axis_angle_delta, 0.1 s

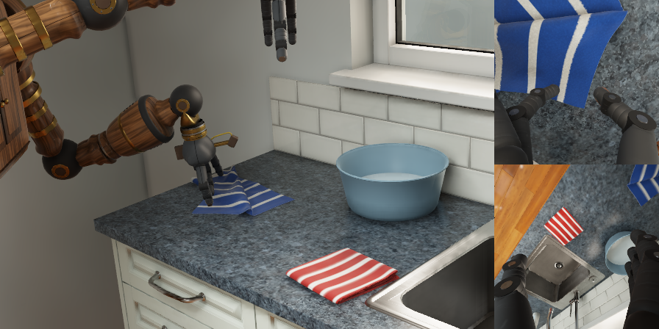R 686 32 446, 0 0 -100, 0 100 0, 126, tips 0 -75 145, 23 74 147, 0 74 147, -23 74 147. L 494 325 43, 14 0 -99, 1 -100 1, 44, tips 0 31 145, 23 -103 129, 0 -30 147, -23 -102 129. Camera 683 -1373 718, -5 94 -34, 100 3 -8

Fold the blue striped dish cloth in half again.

right position: 0.0 -0.1 0.0; rotation: 0.08 0.02 -1.00 0.1
left position: 0.0 0.0 0.1; rotation: 0.15 -0.01 -0.99 25.3; gripper: 4.4; thumb: 0.0 0.0 0.0; index: 0.0 0.0 0.0; middle: 0.0 0.0 0.0; ring: 0.0 0.0 0.0
